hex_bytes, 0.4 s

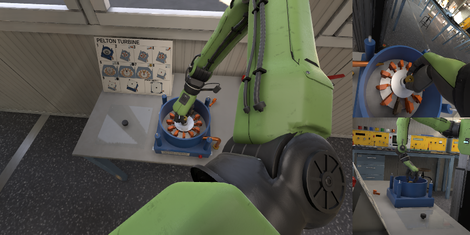R 38 570 363, 5 99 9, -68 10 -73, 17, tips 16 30 124, 24 62 126, 6 63 125, -10 43 55. Base. Head -37 57. Camera 708, 0 84 54, 100 0 0

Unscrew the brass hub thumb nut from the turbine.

800800800800800800BEF7F26E884681E8BB82B802895827800800800800800800800800
